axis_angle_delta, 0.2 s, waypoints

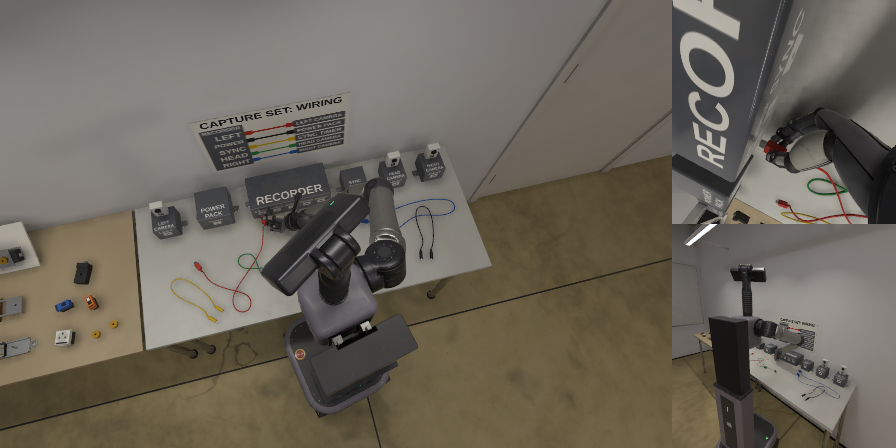R 500 56 39, 61 78 -10, -8 -6 -99, 9, tips 13 27 105, 20 49 106, 6 49 106, -8 34 53. Base. Camera -155 109 1514, 33 -18 -93, -44 -90 1

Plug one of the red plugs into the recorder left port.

position: 0.2 -0.1 -0.2; rotation: -0.03 -0.57 0.82 0.8; gripper: 0.0; thumb: 0.0 0.3 -0.1; index: 0.0 -0.2 -0.1; middle: 0.0 -0.1 0.0; ring: 0.0 0.0 0.0
